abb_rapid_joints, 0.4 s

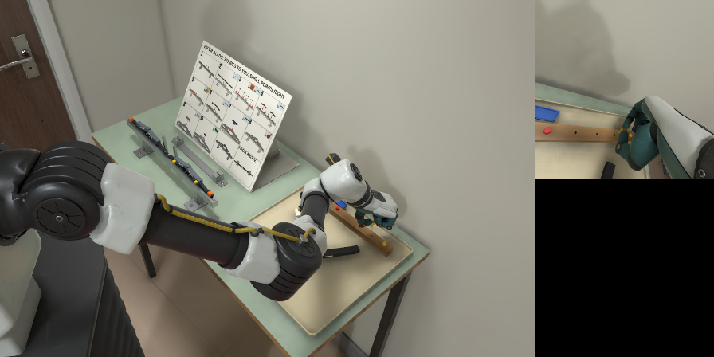R joints -8 55 68 19 -59 80, 297 -728 61, -2 -3 -100, 16 -99 3, 0, tips 19 35 106, 19 55 107, 7 43 71, -10 40 63, -20 37 58. Torso joints 451. Base. Camera -416 -391 916, 73 -7 -68, -10 -99 0
MoveAbsJ [-7.7,55.5,68.4,18.8,-58.9,79.6], vmax, fine, tool0;
g_MoveTo 0.0;
Set_thumb [18.5,35.0,105.5];
Set_index [18.8,54.7,107.2];
Set_middle [6.6,43.0,71.1];
Set_ring [-9.5,40.4,62.9];
Set_little [-19.7,37.1,57.6];
Set_torso [450.7];
Set_base [0.0,0.0,0.0];

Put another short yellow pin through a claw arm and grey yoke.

MoveAbsJ [-10.7,56.9,77.6,13.0,-61.8,70.8], vmax, fine, tool0;
Set_thumb [18.4,36.0,104.5];
Set_index [19.2,52.4,106.0];
Set_middle [6.5,43.0,71.5];
Set_ring [-9.7,40.5,63.2];
Set_little [-19.3,37.2,57.5];
Set_base [0.0,0.2,0.0];
